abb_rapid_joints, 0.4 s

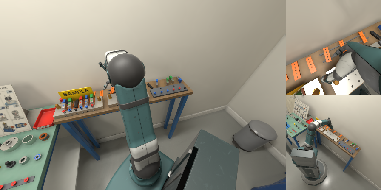R joints 30 17 103 40 74, 553 -238 81, 39 44 -81, -2 -87 -49, 53, tips 15 0 124, 15 93 126, 6 43 74. Torso joints 544. Base. Head -53 44. Camera -10 107 600, 43 -57 -69, -80 -60 0
MoveAbsJ [29.6,16.8,102.7,40.4,74.0], vmax, fine, tool0;
g_MoveTo 52.8;
Set_thumb [15.2,0.4,124.5];
Set_index [15.2,93.3,125.6];
Set_middle [6.1,43.1,74.2];
Set_torso [543.8];
Set_base [0.0,0.0,0.0];
Set_head [-52.9,44.0];

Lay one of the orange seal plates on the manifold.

MoveAbsJ [30.2,20.4,104.9,21.0,37.2], vmax, fine, tool0;
g_MoveTo 53.6;
Set_thumb [15.1,0.1,124.3];
Set_index [15.2,93.9,125.6];
Set_middle [6.1,42.8,74.2];
